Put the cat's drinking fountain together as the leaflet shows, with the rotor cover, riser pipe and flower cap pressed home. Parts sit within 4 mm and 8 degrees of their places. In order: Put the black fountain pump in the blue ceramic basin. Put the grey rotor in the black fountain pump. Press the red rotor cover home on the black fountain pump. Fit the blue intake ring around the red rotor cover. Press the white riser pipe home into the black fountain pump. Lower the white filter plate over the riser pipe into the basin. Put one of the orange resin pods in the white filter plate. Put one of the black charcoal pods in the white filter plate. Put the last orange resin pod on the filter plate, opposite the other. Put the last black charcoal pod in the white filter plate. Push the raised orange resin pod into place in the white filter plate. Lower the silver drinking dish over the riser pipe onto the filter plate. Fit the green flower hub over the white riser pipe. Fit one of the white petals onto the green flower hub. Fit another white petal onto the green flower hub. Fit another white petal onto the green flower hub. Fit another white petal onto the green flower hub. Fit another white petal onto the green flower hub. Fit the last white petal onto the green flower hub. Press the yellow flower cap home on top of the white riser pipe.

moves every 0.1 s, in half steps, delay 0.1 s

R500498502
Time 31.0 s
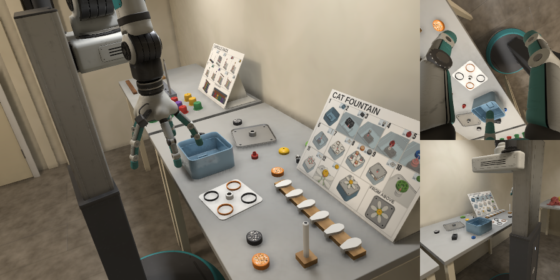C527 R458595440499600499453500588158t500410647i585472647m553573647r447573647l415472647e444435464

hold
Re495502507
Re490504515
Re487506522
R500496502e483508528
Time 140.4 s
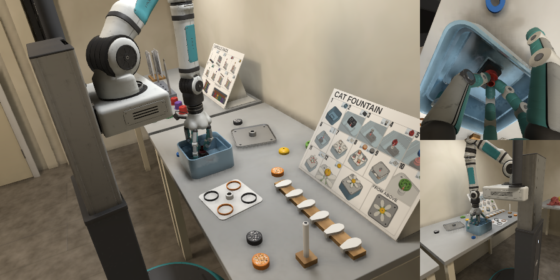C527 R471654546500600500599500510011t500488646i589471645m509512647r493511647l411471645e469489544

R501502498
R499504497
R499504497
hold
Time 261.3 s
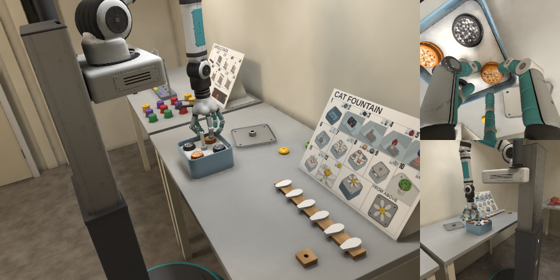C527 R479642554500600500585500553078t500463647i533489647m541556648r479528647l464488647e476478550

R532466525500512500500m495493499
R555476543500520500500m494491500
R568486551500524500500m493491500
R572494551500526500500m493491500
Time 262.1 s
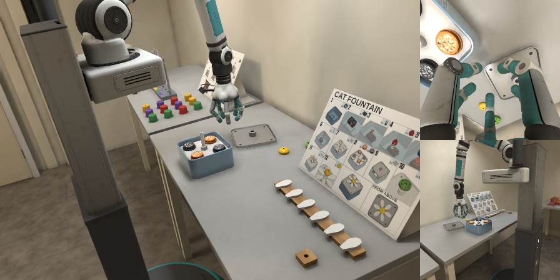C527 R504638572500600499597500522060t500466647i532489647m527537647r479528647l467489647e481480547

R569520541502530501500t500502499i497501499m499499499r502498499l503501499
R569522541500530500500t500500499i501500500m497495500r501500500l501500500
R560530534501526498500i501500500
R548538528501520498500t500499500l499500500
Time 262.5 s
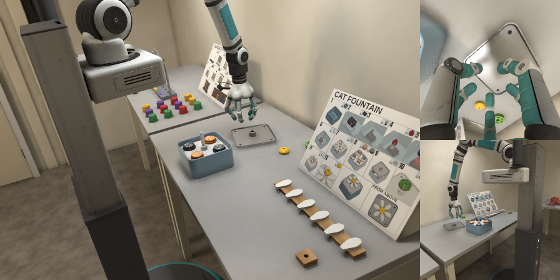C527 R517642580499600499600501502055t500467646i531490646m523532646r480527646l468490646e485488548

R529542516501512498500
R511540506
R502532501
R499524497
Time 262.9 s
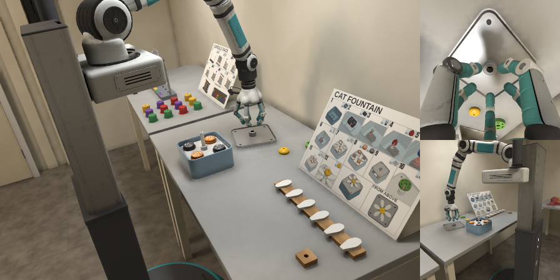C527 R524652585500600499600500492053t500466646i532490646m521528647r480528646l468490646e488501550

R499512497
hold
hold
hold
R499506497t500502500i497501500m498497500r501497500l503501500
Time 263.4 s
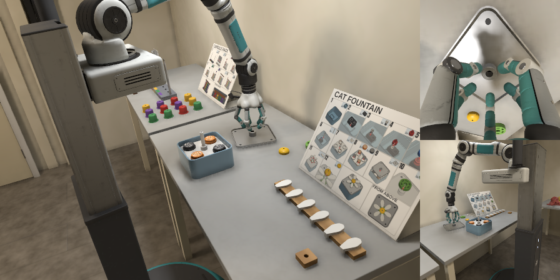C527 R524655585500600500600500492053t500466646i532490646m520528647r480528646l468490646e489503551

R499516497t500504500i496501500m497496500r502496500l504501500
R497524497i496501500l504501500
R497526497t500500501i499500500r501499500l501500500
R497524497t500503499i494502498m496495498r504495498l506502498
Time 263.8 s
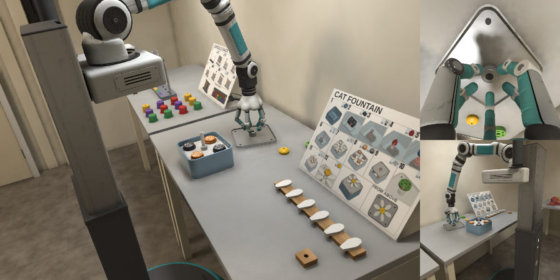C527 R524659585500600500600500492045t500469646i529491646m518524647r482524646l471491646e489507551

R497520497t500501500i499500500m499500500r501499500l501500500
R499514497t500502499i498501499m498498499r501498499l502501499
R499510496t500505499i494502498m496495498r503495498l506502498
Rt500499500i501500500m501501500r500501500l499500500
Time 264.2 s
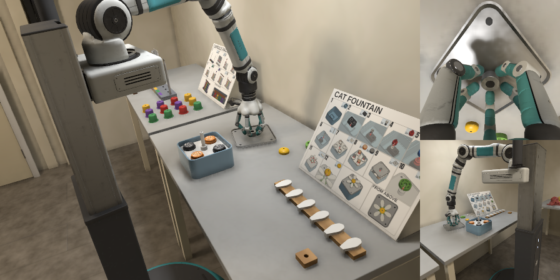C527 R524664585500600500600500492040t500471646i526491646m516522646r484522646l474492645e489511552

Rt500502499i497501499m499498499r502498499l503501499
Rt500498501i504499502m503504502r498504502l496499502
Rm502503501
Ri502499501m501501501r499501501l498499501
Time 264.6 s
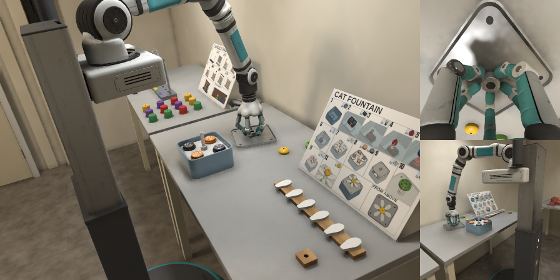C527 R524664584500600500600500492039t500471646i526492646m516522646r484522646l475492646e490511551

Rt500503501i497501501m497496501r502497501l503501501
Rt500507500i493502500m495493500r504493500l507502500
Rt500510500i495501500m497496500r503496500l504501500
Rt500505500i495502500m497495500r503495500l505502500
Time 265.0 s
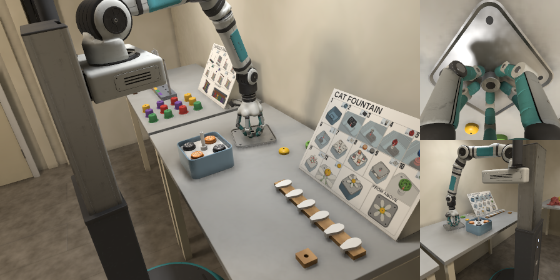C527 R524664584500600500600500492032t500476647i523493647m514519647r486519647l477493647e489511551

Rt500502500i495502500m500500499r503496500l505502500
Rt500506496i490503495m493490494r506492495l510503495
Rt500513493i482506489m487483488r511485489l518506489
Rt500512493m488484489r510486490l516505490
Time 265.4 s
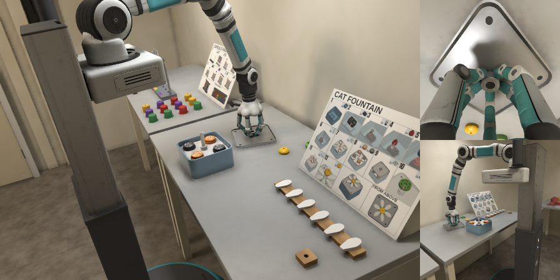C527 R524664584500600500600500492026t500479646i520494647m513518647r488516647l480493647e490511551

Rm488484490
Rt500512494i483505490l516506491
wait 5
R498494499
Rr511487491l516507491
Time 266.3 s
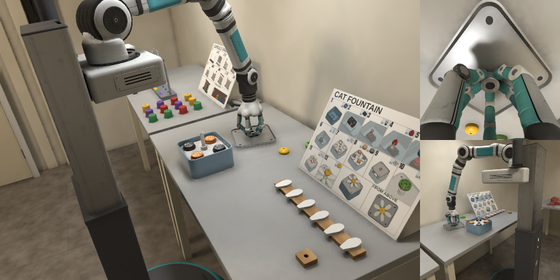C527 R524664584500600500600500492025t500480646i520494646m512517646r488516646l481493646e490511551

R501496498
hold
R499494497
R499480497m489483489r510487490
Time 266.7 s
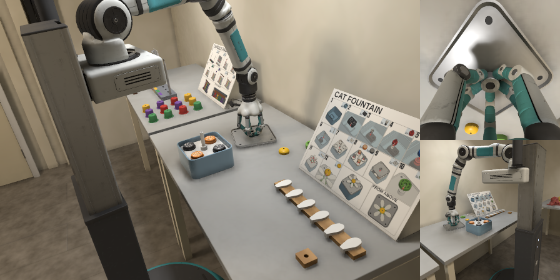C527 R524664585500600500600500492025t500480646i520494646m513517646r489516646l481493646e489511551

R499464497
R497446497
R497430497t500513493i481505488m488483488r511486490l517508489
R490424491t500514492i479506486m486481486r512484488l519508487
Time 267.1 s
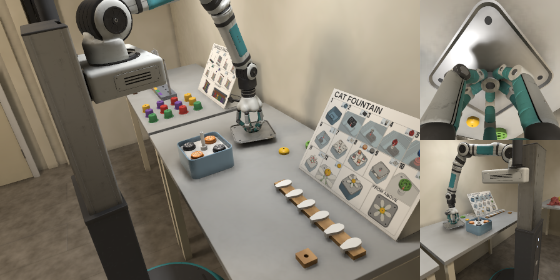C527 R524657584500600500600500492025t500480646i520494646m513517646r489516646l481493646e489504551

R482428484499498502500t500516491i476507485m485479485r514482487l521509486
R473434474499494502500t500517490i475507484m484478483r514481485l522509485
R466440468500492500500
R462446462500490500500
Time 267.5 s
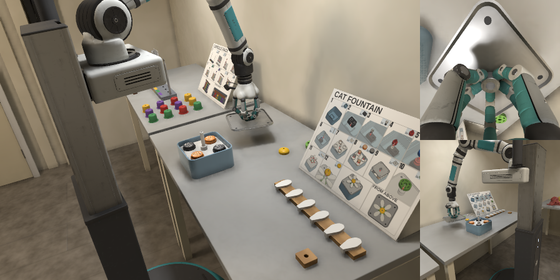C527 R520642582500600500600500494024t500480645i520494646m513517646r489516646l481494645e486489548

R458450461500490500500
R457452459500490500500
R455454458499490502500
R455458458499490502500
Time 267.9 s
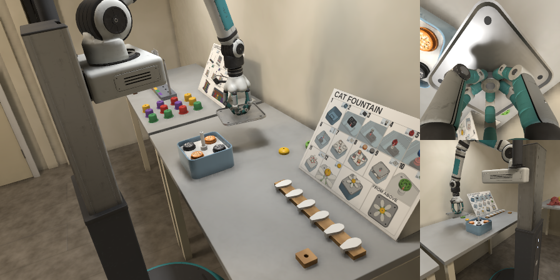C527 R511631574501600500600499501024t500480645i520494646m513517646r489516645l481494645e481476544

R452466455500492500500
R448476452500492500500
R446484451499492502500
R447490449499492502500
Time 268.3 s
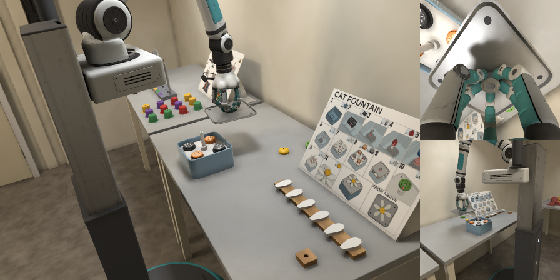C527 R499624563500600500600500509024t500480645i520494646m513517646r489516645l481494645e475464538

R445494449500492500500
R445496449500492500500
R445496449500492500500
R445498449500492500500
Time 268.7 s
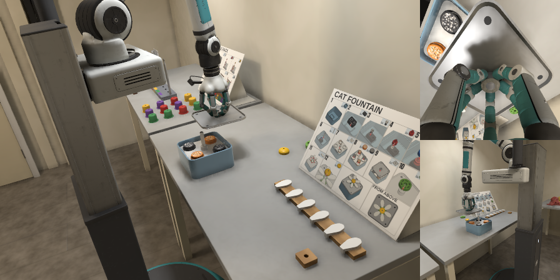C527 R489623554500600500599500515024t500480645i520494646m513517646r489516645l481494645e473461537

R448500452499492502500
R457500459499494502500
R464502467500496500500
R474506477
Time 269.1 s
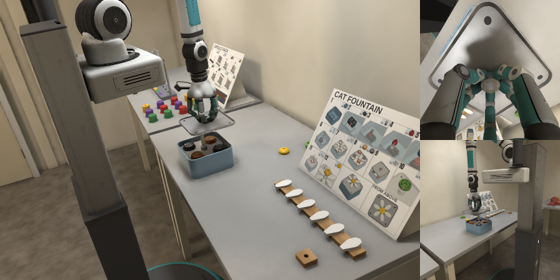C527 R478624544500600500598500520024t500480645i520494646m513517646r489516645l481494645e471460536

R480510483500498500500t501516491i475508484m483479483r514481486l521509486
R487512489
R492510493
hold
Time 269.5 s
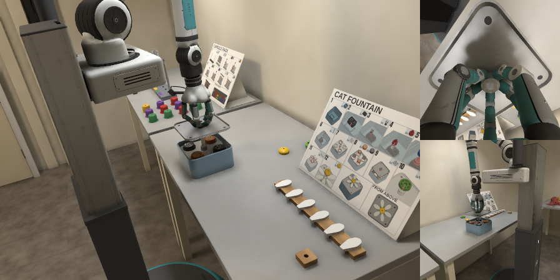C527 R474627540500600500598500522024t500480645i520494646m513517646r489516645l481494645e472462539

hold
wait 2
R499498497
R499500497
hold
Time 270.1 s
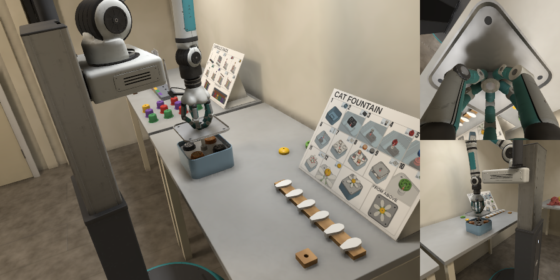C527 R473627540500600500598500521024t500480645i520494646m513517646r489516645l481494645e472463539

hold
hold
R501502496
R501506496
R501506496
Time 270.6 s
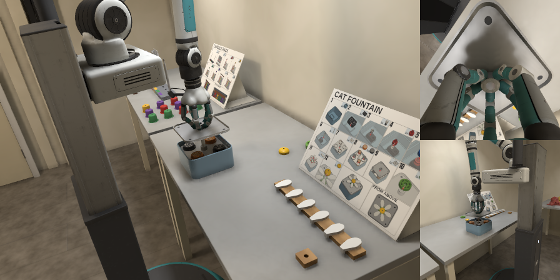C527 R473628540500600500598500521024t500480645i520494646m513517646r489516645l481494645e473464539

R499506496
R499506496
R499506496
R499506497
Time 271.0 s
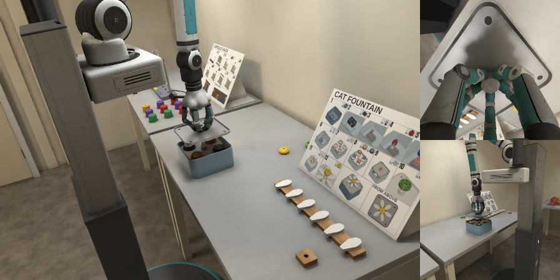C527 R474630540500600500598500521024t500480645i520494646m513517646r489516645l481494645e474466540

R499506497t501516491i475507483m482479483l521510486
R499508497
R499512497
R499516497
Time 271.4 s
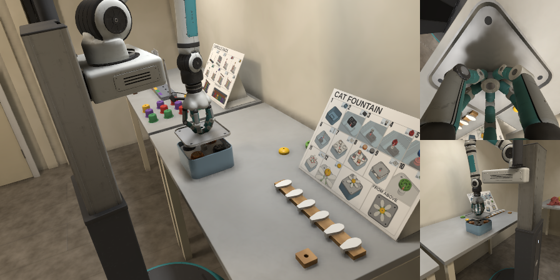C527 R474632540500600500598500521024t500480645i519494646m512517646r489516646l481494645e475467541

R499518497
R499522497
R499522497
R499520497
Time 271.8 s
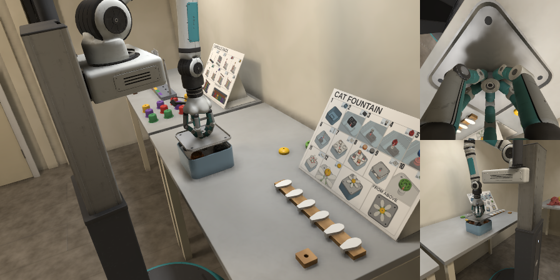C527 R474637540500600500598500521024t500480645i519494646m512517646r489516646l481494645e478474544

R501516498
hold
R499500496
hold
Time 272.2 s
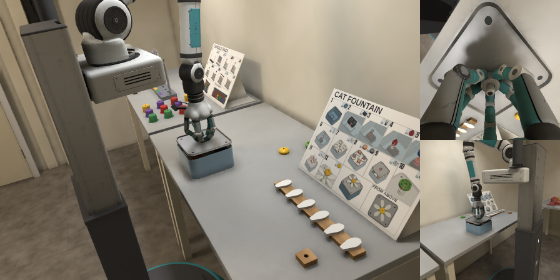C527 R474641540500600500598500521024t500480645i519494646m512517646r489516646l481494645e479476546

hold
R498502499
R498506499
R498506499t501516491l520511487
